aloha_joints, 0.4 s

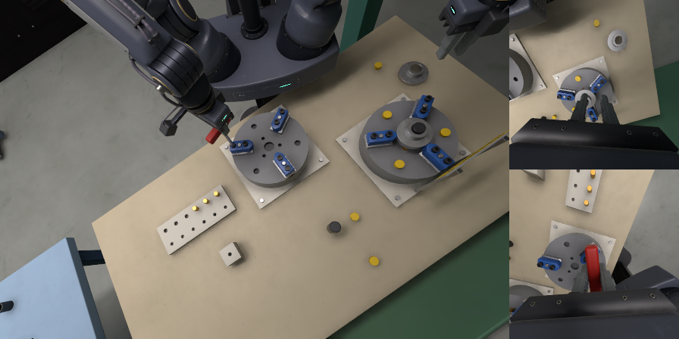R joints -4 17 20 124 -30 53 -91, 333 -127 235, -1 1 -100, -69 -72 0, 20. L joints 26 -4 -1 113 -20 63 -20, 303 398 292, 0 -1 -100, 0 100 -1, 24. Torso joints 589. Base. Camera 638 22 763, -31 -14 -94, 13 97 -19
[0.451, -0.066, -0.026, 1.977, -0.347, 1.091, -0.341, 0.22, -0.072, 0.293, 0.348, 2.164, -0.520, 0.921, -1.596, 0.18, 0.589, 0.000, 0.000, 0.000]

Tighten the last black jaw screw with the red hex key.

[0.451, -0.066, -0.025, 1.977, -0.347, 1.091, -0.341, 0.22, -0.071, 0.299, 0.344, 2.169, -0.527, 0.908, -1.590, 0.00, 0.589, 0.000, 0.000, 0.000]
